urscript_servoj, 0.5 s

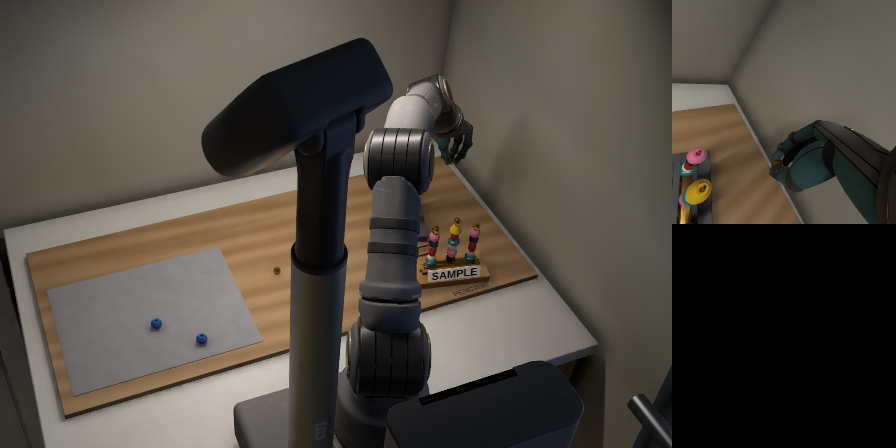R joints 22 38 -15 75 -20 40 52, 517 -351 165, 0 1 -100, 32 -95 -1, 4, tips 13 33 103, 20 49 104, 5 49 104. Torso joints 584. Base. Camera -589 386 1160, 68 -31 -67, -38 -92 5
servoj([0.3848, 0.6644, -0.2617, 1.3170, -0.3530, 0.6965, 0.9088])
rq_move(244)
set_thumb([0.013, 0.033, 0.103])
set_index([0.020, 0.049, 0.104])
set_middle([0.005, 0.049, 0.104])
set_torso([0.584])
set_base([0.000, 0.000, 0.0000])

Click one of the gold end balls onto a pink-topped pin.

servoj([0.2050, 0.8849, -0.3321, 0.9940, -0.3586, 0.9861, 1.2259])
rq_move(255)
set_thumb([0.014, 0.047, 0.097])
set_index([0.018, 0.041, 0.101])
set_middle([0.004, 0.042, 0.101])
set_base([0.000, 0.000, 0.0001])
